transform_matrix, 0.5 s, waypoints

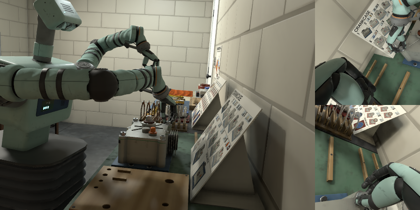R 492 195 980, 0 0 -100, 57 82 0, 14, tips 13 28 106, 18 57 105, 3 51 107. L 363 359 1143, 0 0 -100, -98 19 0, 0, tips 18 -37 67, 14 -40 105, 5 -37 62. Camera 741 -872 1241, -26 95 -18, 96 28 6
right matrix: -0.819 0.574 0.002 0.492 0.574 0.819 0.001 0.195 -0.001 0.002 -1.000 0.980; gripper: 0.014; thumb: 0.013 0.028 0.106; index: 0.018 0.057 0.105; middle: 0.003 0.051 0.107
left matrix: -0.194 -0.981 0.000 0.363 -0.981 0.194 -0.002 0.359 0.002 0.000 -1.000 1.143; gripper: 0.000; thumb: 0.018 -0.037 0.067; index: 0.014 -0.040 0.105; middle: 0.005 -0.037 0.062

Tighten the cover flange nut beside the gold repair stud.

right matrix: -0.818 0.575 0.000 0.492 0.575 0.818 -0.001 0.195 -0.001 0.000 -1.000 0.978; gripper: 0.000; thumb: 0.014 0.057 0.094; index: 0.018 0.058 0.105; middle: 0.004 0.035 0.100
